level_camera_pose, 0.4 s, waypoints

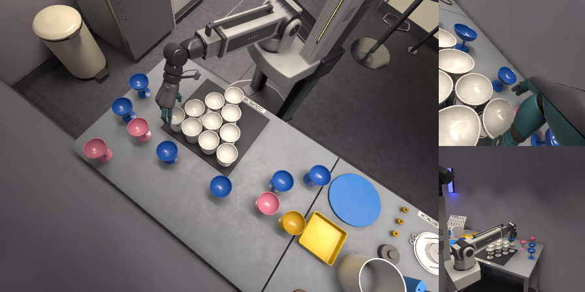R -148 829 457, 0 100 -1, -37 -1 -93, 93, tips 15 -10 122, 24 103 119, 6 105 123, -8 32 76, -18 33 68. Base. Camera 981, 5 94 34, 100 -5 0
R463707364500600499463499407093t500500500i500500500m500500500r500500500l500500500 B500500500

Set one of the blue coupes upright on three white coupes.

Rt500501500i500499500r500500501l500500503
